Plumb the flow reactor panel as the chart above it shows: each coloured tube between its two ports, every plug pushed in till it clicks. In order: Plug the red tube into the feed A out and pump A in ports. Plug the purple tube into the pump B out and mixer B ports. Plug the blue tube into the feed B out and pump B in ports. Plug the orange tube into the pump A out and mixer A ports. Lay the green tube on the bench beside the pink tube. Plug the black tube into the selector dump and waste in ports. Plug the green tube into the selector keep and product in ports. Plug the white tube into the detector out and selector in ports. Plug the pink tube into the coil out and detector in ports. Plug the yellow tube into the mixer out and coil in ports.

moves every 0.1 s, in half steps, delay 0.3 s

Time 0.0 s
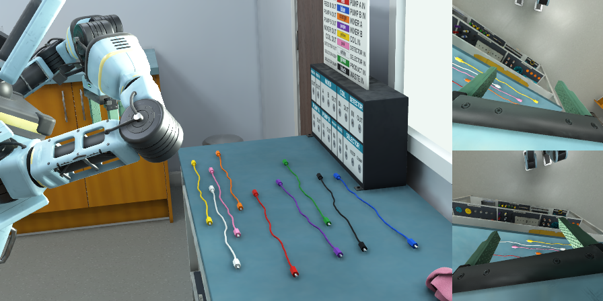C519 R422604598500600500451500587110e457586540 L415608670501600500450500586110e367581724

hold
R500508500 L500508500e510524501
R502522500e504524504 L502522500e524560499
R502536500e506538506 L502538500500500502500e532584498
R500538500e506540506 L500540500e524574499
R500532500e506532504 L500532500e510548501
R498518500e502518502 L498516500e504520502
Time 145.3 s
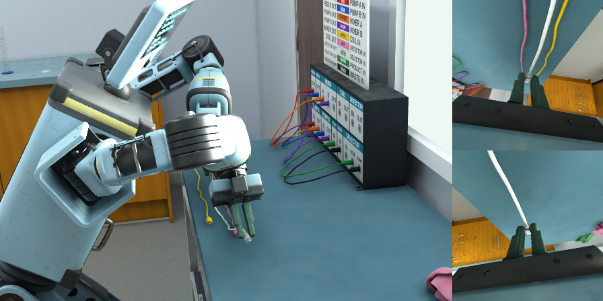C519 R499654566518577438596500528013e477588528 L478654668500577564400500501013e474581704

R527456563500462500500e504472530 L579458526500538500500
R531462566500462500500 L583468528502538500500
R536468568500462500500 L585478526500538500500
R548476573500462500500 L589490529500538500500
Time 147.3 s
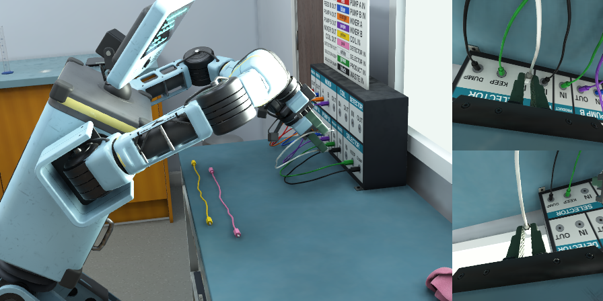C519 R552622642564577507489501599013e492583566 L559652693563577512483499599013e471596740

hold
L500500500
hold
L508506500
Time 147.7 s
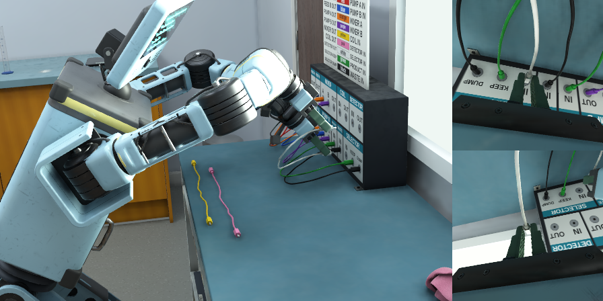C519 R554621643564576509486500599013e493584567 L560654692563577509486500599013e471598740

L524516503
L534518506500498498500
L536512506
L530506506500500500500
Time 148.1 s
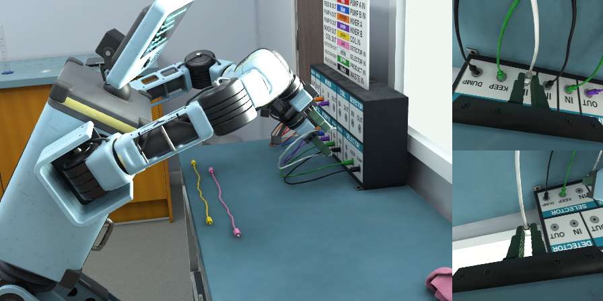C519 R554621643564576509486500599013e493584567 L561655693563577509486500599013e472598740

L522500503
L518500503
L516500501
L518500501
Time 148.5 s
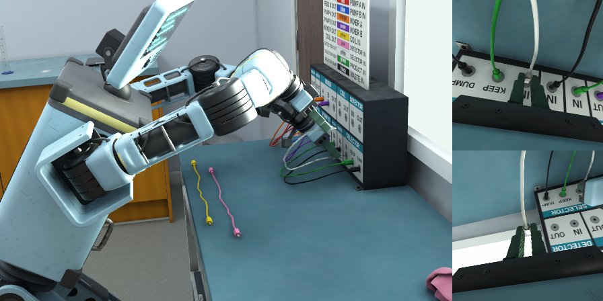C519 R554621643564576509486500599013e493584567 L568657694563577509486500599013e474602736

L522500503
L524500503
hold
hold
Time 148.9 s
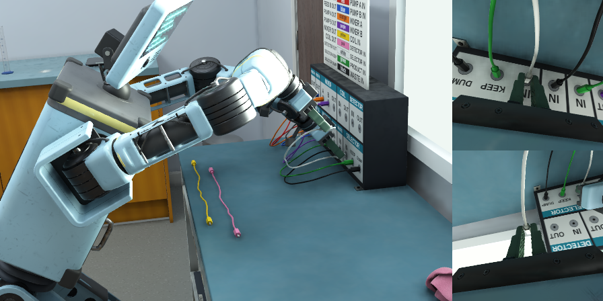C519 R553621643564576509486500599013e493584567 L571657694562578509485500599013e475603734

hold
L506500500
L498500500
hold
L498500498
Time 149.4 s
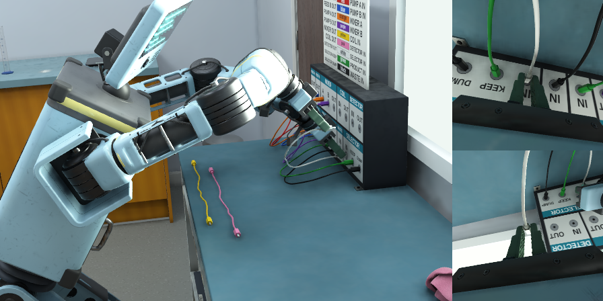C519 R553621643564576509486500599013e493584567 L571657694562578509485500599013e476603733

hold
hold
L498500498500500500514
L498500498500500500511
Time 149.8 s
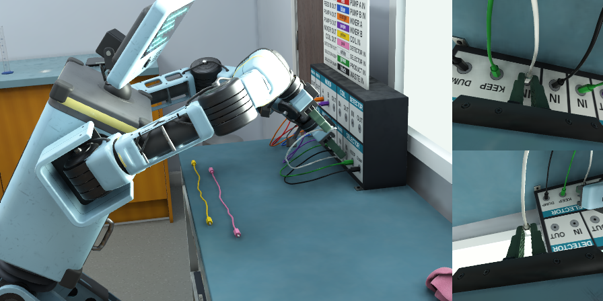C519 R554621643564576509486500599013e493584567 L571657694563577509486500599013e475603734

hold
hold
hold
hold
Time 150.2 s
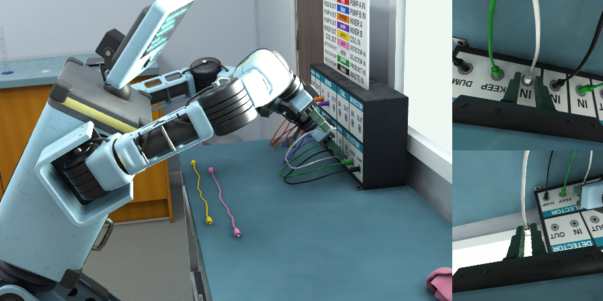C519 R554621643564576509486500599013e493584567 L571657694564577509486500599024e475603734

hold
hold
hold
L500500502
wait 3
R504502506 L492490500e496488504
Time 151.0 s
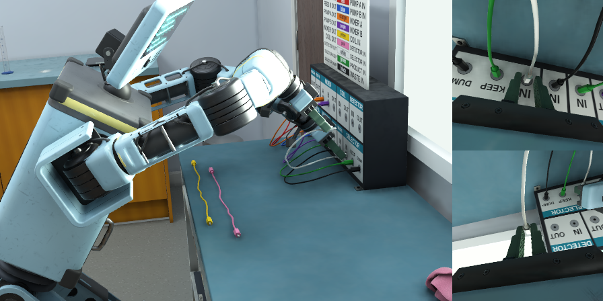C519 R554621643564576509486500599013e493584567 L571657694563577509485500599024e475603734

R509504517 L482478501e489476511
R514506531 L468458508500498500500
R522508543 L453442518500496500500
R525510553 L444428529500492500500
R527512558 L438422537500490502500
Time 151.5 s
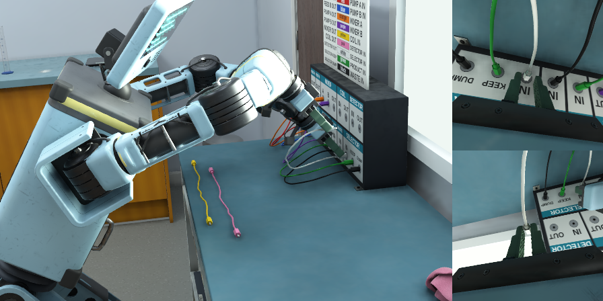C519 R555622645564577509486500599013e493584569 L569655694564577509486500599024e474600736

R525510551500500500500 L438420539500490502500
R522508541 L440422539500490500500
R515506529 L440424539500490500500
R507502516 L444430535500492502500
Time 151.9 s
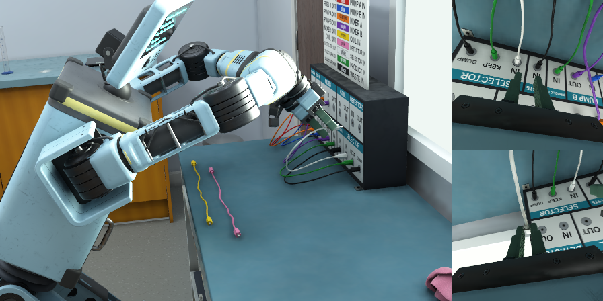C519 R560624656564577509486500599013e495587582 L557640700563577513480500598024e466591745

R504500506 L459448526500494502500e471488524
L475466517500496500500e485500515
L490486507e496502506
hold
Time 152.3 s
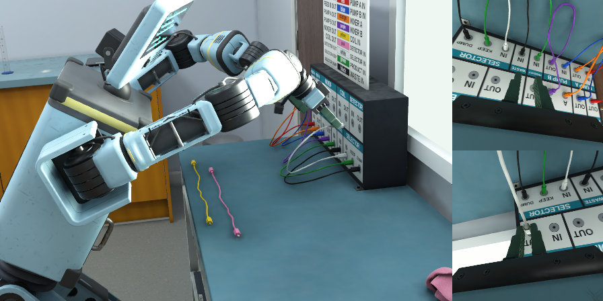C519 R564625663564577509486500599013e495589590 L544623708562576517474500597024e456583754

hold
L500500500
R502502500
R516512503
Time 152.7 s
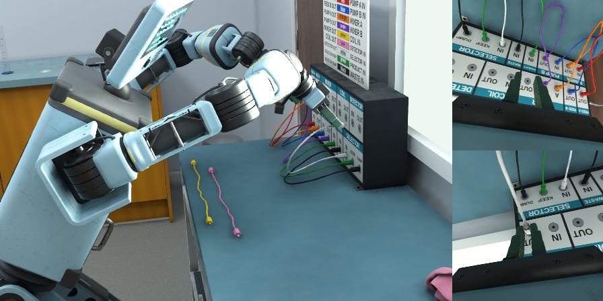C519 R564625663564577509486500599013e495589590 L541619711562576518472500596024e453583756

R530520504
R534518504
R532510504
R526504503
R520500503
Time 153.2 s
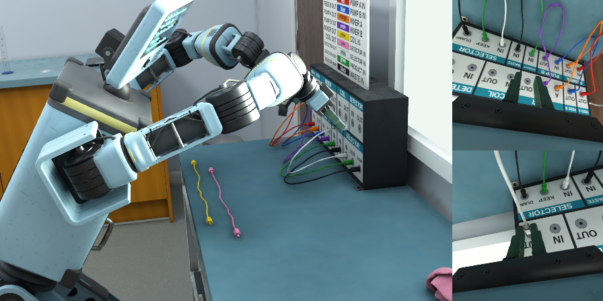C519 R567627663564577509486500599013e495592592 L541619711562576518472500596024e453583756

R516500503500500500500
R516502501
R520502501
R524502501
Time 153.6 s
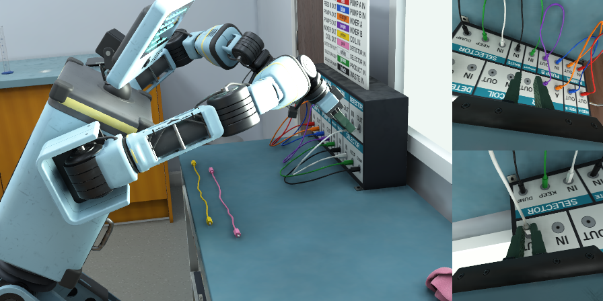C519 R573628664564577509486500599013e495594597 L541619711562576518472500596024e453583756

R520502501500500498500
hold
hold
R506502500
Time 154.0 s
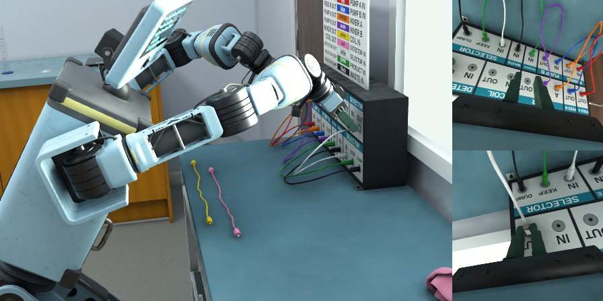C519 R575628664562578509486500599013e495596600 L540618711562576518472500596024e453583756

R498502500
hold
R498502500
hold
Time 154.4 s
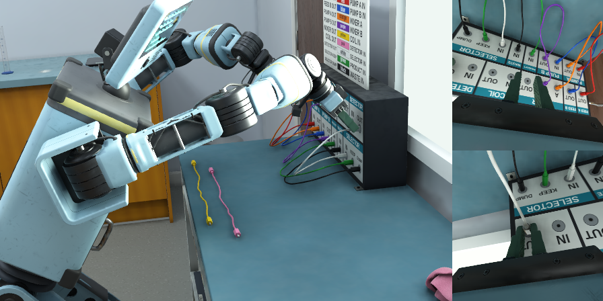C519 R575628664563577509486500599013e495595600 L540618711562576518472500596024e453583756

hold
R498502500500500502514
R498502500500500502511
hold
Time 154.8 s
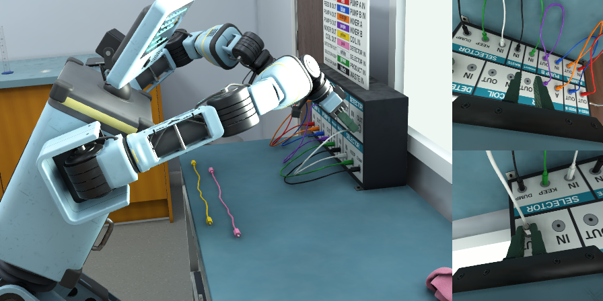C519 R575628664564576509486500599013e495595598 L541619711562576518472500596024e454583756

hold
hold
hold
R492490498 L492504500500494500500
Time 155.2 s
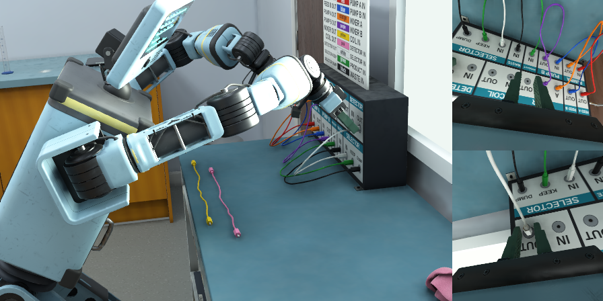C519 R575629664563577509486500599024e495595598 L541619711562576518472500596024e453583756

R482480495 L484510499500488500500
R467476484500508498500 L470516498500480500500
R451478471500518498500 L458522498502472500500e506504496
R442488457500528500500 L452524497502468500500e512514497
R439498449500536500500e490464461 L452526497500468500500
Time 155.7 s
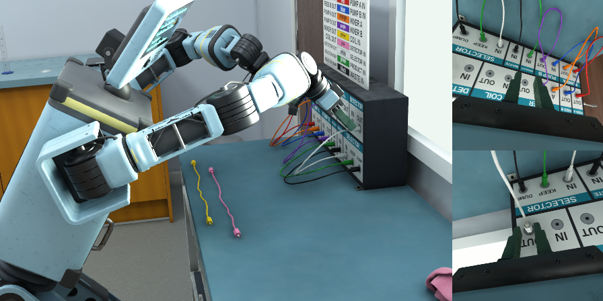C519 R572626663563577509487500599024e495593597 L538620711561576522466500594024e454583756

R435506446500538500500 L452526499500468500500
R433510444500538500500 L448528499500466502500
R435516444500538502500 L448528495500466502500
R437522447500538502500 L450526495502468500500e509488480
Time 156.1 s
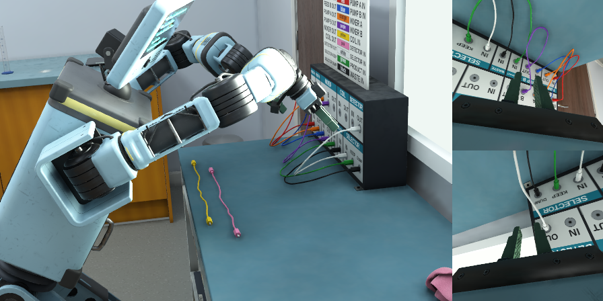C519 R559624654564576494509500600024e494586588 L528626710554576536445500583024e455584755

R437526447500538500500 L450526497502468500500e507484480
R435528448500538500500 L448526497500466500500
R437530449500538502500 L448526495500466500500
R437534449498538502500 L448528495500468502500
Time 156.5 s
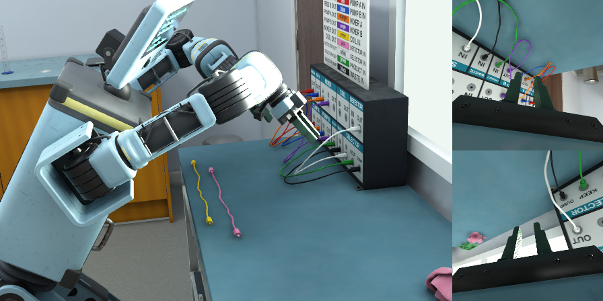C519 R544629642560577477537499593024e492582582 L516632709543576548426500567024e457583751

R435534448498540502500e501500490 L448526495500468502500
R435532450500540500500e499496490 L448526495500468500500e509492478
R435530450500538500500e492484492 L448526495502466500500e505478474
R433532448500538502500e490484491 L448526495502466500500e505478472
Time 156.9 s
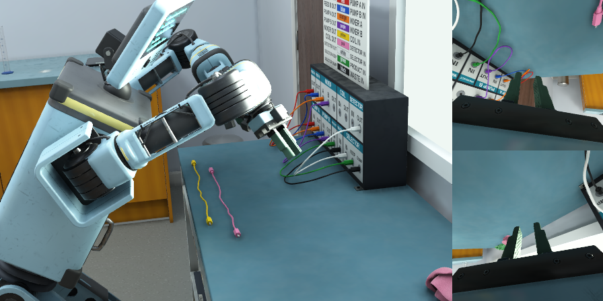C519 R530635630551576460562500579024e492582578 L505638708530577557411500546024e460583748

R435532450500538502500e497494488 L448526495500468500500e507490480
R433534450500538502500 L446528493498468500500e511506487
R432532452500538500500 L448528493500466500500e513510489
R434530452500538500500 L448526493500466502500e511508489
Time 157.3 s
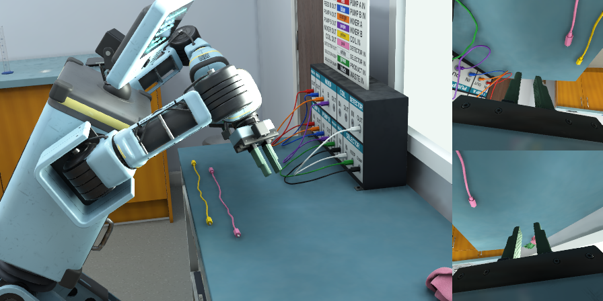C519 R515642619538576448582500558024e491579576 L493644707515576563403500522024e462580743

R436530453500538502500 L450524493500470502500
R440528457500534502500 L456522494500474500500
R456522470500524500500 L468516494500480500500
R473514483500516500500 L480510497500488500500
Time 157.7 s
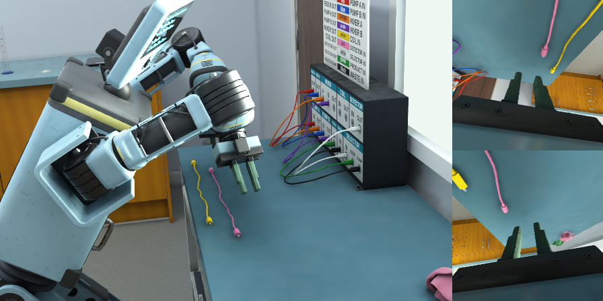C519 R501649609521576439595499532024e492581572 L482650706498576565400500497024e464581740

R486506491 L492506498500494500500
L498502500
L500500500
hold
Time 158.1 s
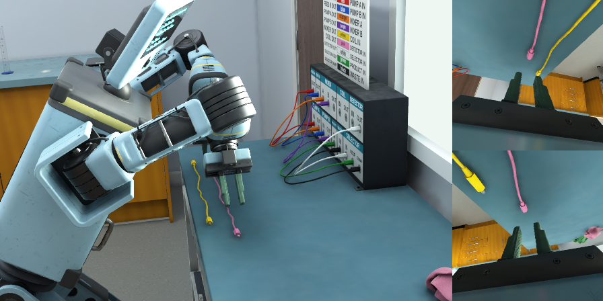C519 R492653603511576436599499516024e492583568 L475653705490576564401500484024e466583739

R500502500 L500502500
R500514494 L500514504
R501530488e504510494 L499530510498500500500
R503546482502502502500e506518492 L499546516
R503552482e511528491 L497554520
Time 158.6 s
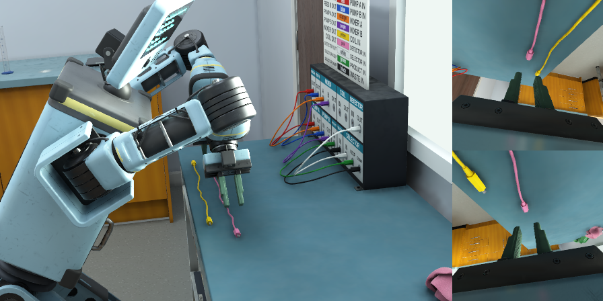C519 R492654602511576436599500516024e492583567 L475654705490576564401500484024e466583739

R503546486500502500500 L497548514
R500536494 L500536506
R500524498 L500526502
R500516500 L500516500
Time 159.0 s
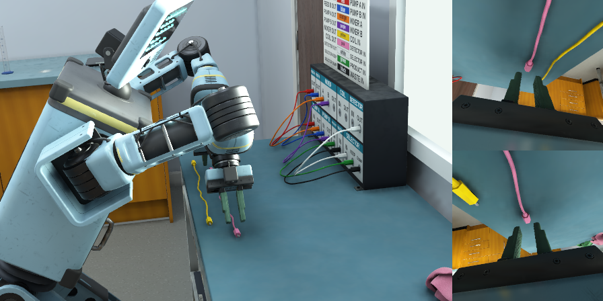C519 R492664599509577436599501515024e494587566 L475664708489577563401500484024e467588741

hold
L500502500
R500500500502500500476 L500500500500500500476
hold
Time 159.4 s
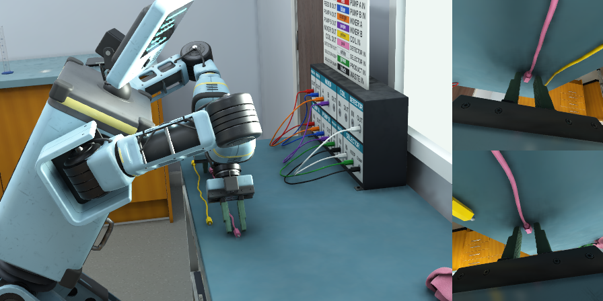C519 R492669598509576436599500514024e496591567 L475669709489577563401500484024e469592741

hold
hold
hold
hold
